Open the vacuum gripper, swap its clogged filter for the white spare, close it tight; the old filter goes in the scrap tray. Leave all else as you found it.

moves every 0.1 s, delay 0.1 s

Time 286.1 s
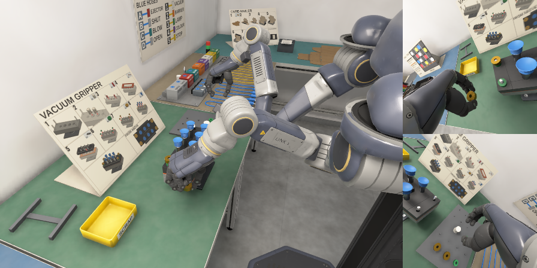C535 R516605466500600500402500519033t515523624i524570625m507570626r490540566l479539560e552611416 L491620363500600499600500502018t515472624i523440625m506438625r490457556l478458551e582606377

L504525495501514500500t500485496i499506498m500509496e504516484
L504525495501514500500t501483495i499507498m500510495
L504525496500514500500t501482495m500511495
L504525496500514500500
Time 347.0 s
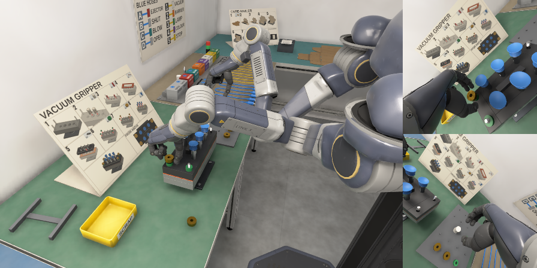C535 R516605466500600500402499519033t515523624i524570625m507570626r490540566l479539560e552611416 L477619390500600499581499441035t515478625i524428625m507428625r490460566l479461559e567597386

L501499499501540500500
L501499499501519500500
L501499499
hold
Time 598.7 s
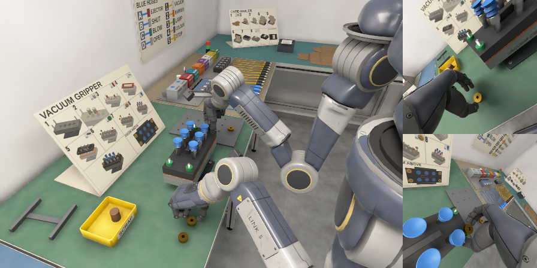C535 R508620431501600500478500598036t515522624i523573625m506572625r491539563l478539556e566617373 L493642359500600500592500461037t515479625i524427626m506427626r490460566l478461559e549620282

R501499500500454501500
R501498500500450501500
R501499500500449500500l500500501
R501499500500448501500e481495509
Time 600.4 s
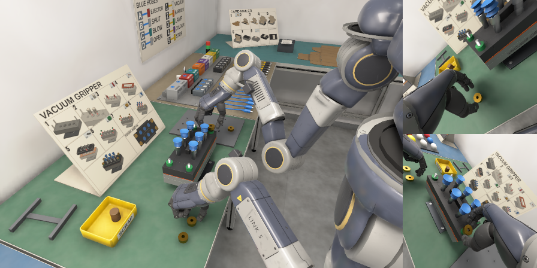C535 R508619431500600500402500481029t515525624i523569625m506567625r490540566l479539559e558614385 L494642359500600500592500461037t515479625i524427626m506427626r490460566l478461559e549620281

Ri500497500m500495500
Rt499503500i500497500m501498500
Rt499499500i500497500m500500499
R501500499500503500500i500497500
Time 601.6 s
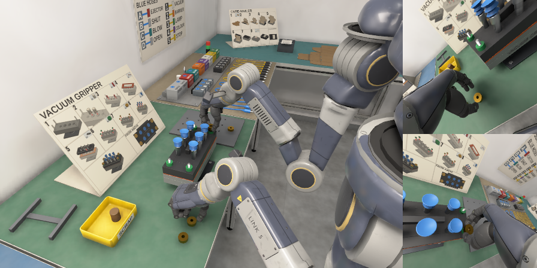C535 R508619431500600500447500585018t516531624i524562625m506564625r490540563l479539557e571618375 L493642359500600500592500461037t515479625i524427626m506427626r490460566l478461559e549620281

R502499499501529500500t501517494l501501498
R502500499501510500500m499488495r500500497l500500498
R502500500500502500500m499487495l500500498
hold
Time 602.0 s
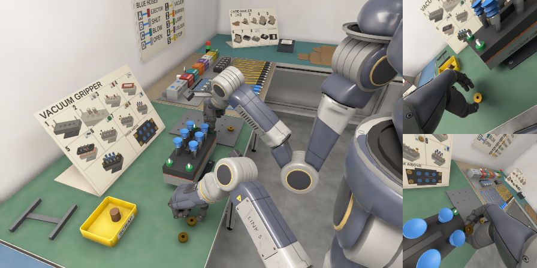C535 R508619431500600501481499598017t516531624i524561625m507564626r490540560l479540554e566616372 L493642359500600500592500461037t515479625i524427626m506427626r490460566l478461559e549620281

Rt501513496i498494498m499491496r500500498l500500499
Rt500505499i499498499m500497499r500501500
Rt500499500i500501500m500501500r500500501l500500501
Rt500498500i501502500m500502500
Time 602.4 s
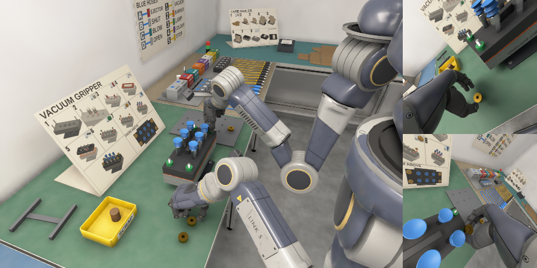C535 R508619431500600501481499598020t516530624i524563625m507565626r490540559l478540553e565616372 L493642359500600500592500461037t515479625i524427626m506427626r490460566l478461559e549620281

Rt500497500i500503500m500503500
Rt500496500i500504500m500504500
Rt499494500i500508500m500506500r500500502l501499502
R501499499i500506500r500501503l501498503
Rr500500504
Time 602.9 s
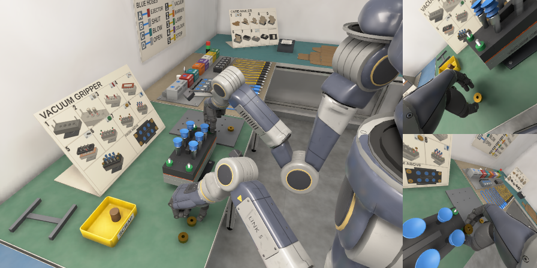C535 R508619431500600500481500598029t516525624i524568625m507570626r490540560l479540554e566616372 L494642359500600500592500461037t515479625i524427626m506427626r490460566l478461559e549620281

Ri499501500m500500499r500501503l500500502
R501500499500496500500r500500502
R501500500500478500500r500500502l500500501
R501499501500459500500l500500502
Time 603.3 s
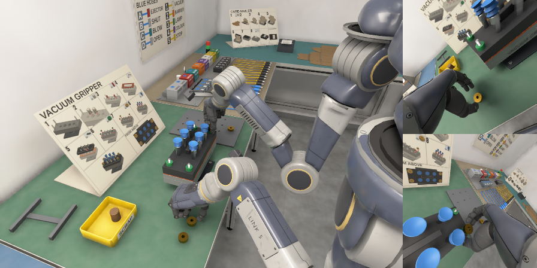C535 R508620431500600500479500598035t515522624i524572625m507572625r490541564l479539558e566617372 L493642359500600500592500461037t515479625i524427626m506427626r490460566l478461559e549620281

R501499500500451500500
R501499500500449500500
R501499500500449501500
R500498499500449501500
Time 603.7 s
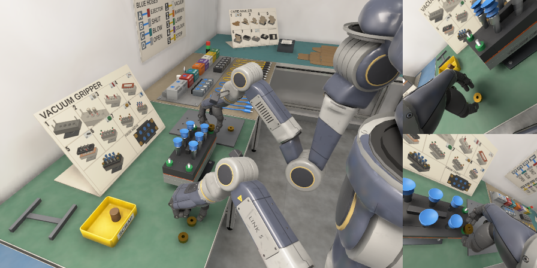C535 R509620431501600500416501554035t515522624i523572625m507572625r490540566l479539559e569618377 L494642359500600500592500461037t515479625i524427626m506427626r490460566l478461559e549620281

R500498499500449501500
R500499500500452501500e466488522
R501499500500470501500
R501498500500490500500
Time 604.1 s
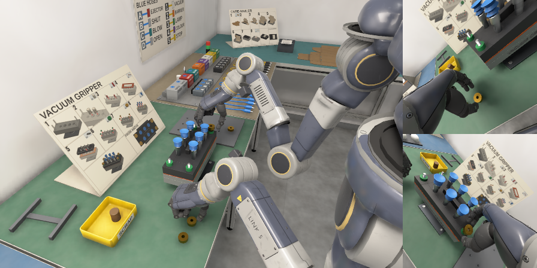C535 R508620431500600501401500490035t515522624i523572625m507572625r490540566l479539559e559615384 L493642359500600500592500461037t515479625i524427626m506427626r490460566l478461559e549620281

hold
R501499499500500500500
hold
Rt500503500i500496500m500497500
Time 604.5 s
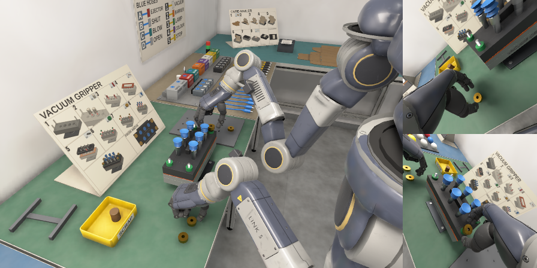C535 R509619431500600501402500481035t515522624i523572625m507572625r490540566l479539559e557614385 L494642359500600500592500461037t515479625i524427626m506427626r490460566l478461559e549620281

Rt500504500m500496500
Ri500495500m500496500
Rt500503500i500495500m500496500
Rt500503500i500495500m500496500
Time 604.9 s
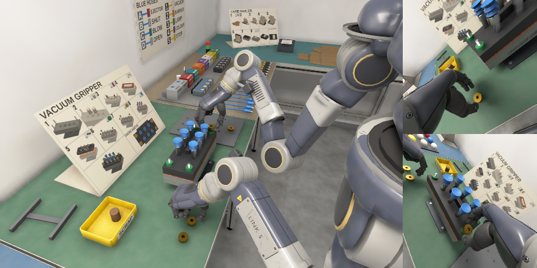C535 R509619432500600500402500481027t515526624i523567625m507568625r490540566l479539559e557614385 L494642359500600500592500461037t515479625i524427626m506427626r490460566l478461559e549620282

Ri500495500m500496500
Rt500503500i500495500m500496500
Rt500499500i500499500m500501500
Rt500507499i499497499m500498499r500500499l500501499
Rt501515496i499493497m499494497r500500497l501501498
R501500499500504500500t502520494i499490497m499491497l501500497
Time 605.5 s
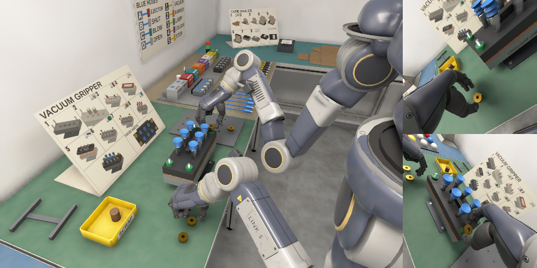C535 R509619431500600500402500481020t515528624i524563626m507564625r490540565l479539559e557614385 L494642359500600500592500461037t515479625i524427626m506427626r490460566l478461559e549620282

R501500499500522500500t502518494i499490497r500500497l501500497
R501500499500541500500t502518494i498490497m500491497r500500497
R501500499500549500500r500500497l500500498
R501500499500551500500r500500497l500500498
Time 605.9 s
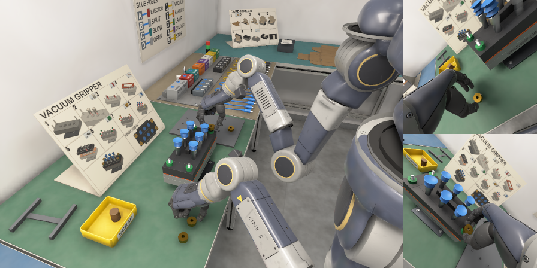C535 R509619431500600500403500523018t515530624i524562625m506564625r490540561l479539555e563616380 L494642359500600500592500461037t515479625i524427626m506427626r490460566l478461559e549620282

R501500499500551500500
R501501500500551500500r500501497l500501498
R501501500500551499500
R501500499501548499500
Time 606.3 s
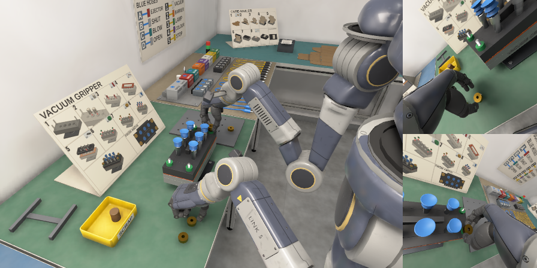C535 R508619432500600500447500585018t515530624i524562625m506564625r491541558l479540553e571618375 L494642358500600500592500461037t515479625i524427626m506427626r490460566l478461559e549620282

R501500499501530499500r499501499l500501499
R501500499500510500500e492497494
Rt501515496i499491497m500492497r499501499l500501499
Rt501512497i499492498m500493498r500501499
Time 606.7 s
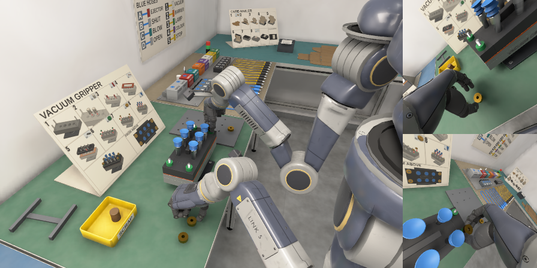C535 R508619432500600500481500598018t515530624i524562625m506564625r490542557l478541552e565616372 L493642359500600500592500461037t515479625i524427626m506427626r490460566l478461559e549620282

Rt501510497i499494498m500495498
Rt500504499i499498499m500498499
Rt500499500i499501500m500501500r500499501
Rt500498500i500502500m500502500
Rt500497500i500503500m500503500
Rt500496500i500504500m500504500
Rt500495500i500508500m500506500r500499504l500500503
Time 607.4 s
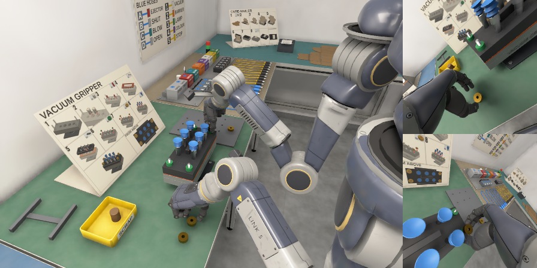C535 R508619432500600500481500598024t515527624i524565625m507566625r490541557l478542551e565616372 L493642359500600500592500461037t515479625i524427626m506427626r490460566l478461559e549620282

Rl500499504
Ri500504500r500501505l501497504
Rr500500505l501498504
R501499500500497500500r500500504l500499504
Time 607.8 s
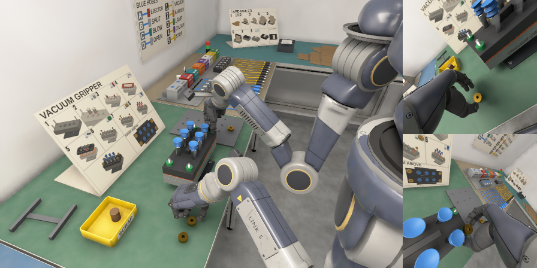C535 R508620432500600500481500598035t515523624i524572626m507572625r490541561l478540555e565616372 L494642359500600500592500461037t515479625i524427626m506427626r490460566l478461559e549620282

R501500500500479500500r500499503
R501500500500459500500l500500502
R502499500500450500500r500500501
R501499500500449501500
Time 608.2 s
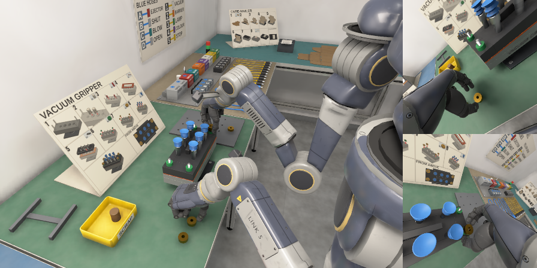C535 R508620431501600500451501587035t515522624i524572626m507572625r490540566l478539559e570618374 L493642358500600500592500461037t515479625i524427626m506427626r490460566l478461559e549620282

R500499499500449501500
R500499499500449501500
R501499500500449501500
R501499500500452500500
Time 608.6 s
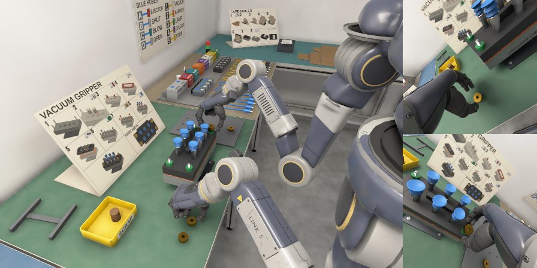C535 R508620431501600500404500527035t515522624i524572626m507572625r490540566l479539560e566617379 L494642359500600500592500461037t515479625i524427626m506427626r490460566l478461559e549620282

R501498500500470500500
R501498500500490501500
hold
hold
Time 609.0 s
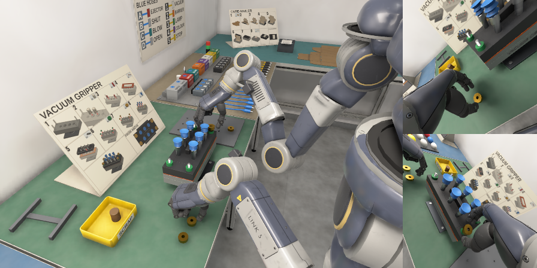C535 R508619432500600500402500481035t515522624i524572626m507572625r490540566l479539560e558614386 L493642359500600500592500461037t515479625i524427626m506427626r490460566l478461559e549620281

hold
Rt500503501i500495500m500496501
Rt500504501i500494500
Rt500504500i500494500m500495500
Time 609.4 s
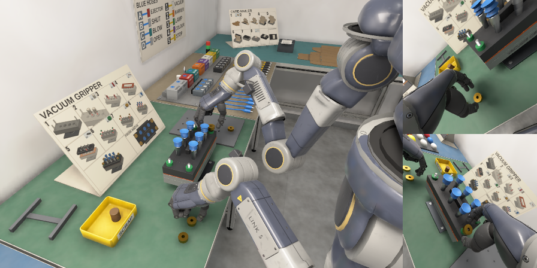C535 R509619431499600500402500481034t515523624i524571626m507572625r490540566l479539560e558614386 L494642359500600500592500461037t515479625i524427626m506427626r490460566l478461559e549620281

Rt500505500i500494500m500494500
Rt500505500i500494500m500494500
Rt500505500i500494500m500494500
Rt500502499i499498499m499498499
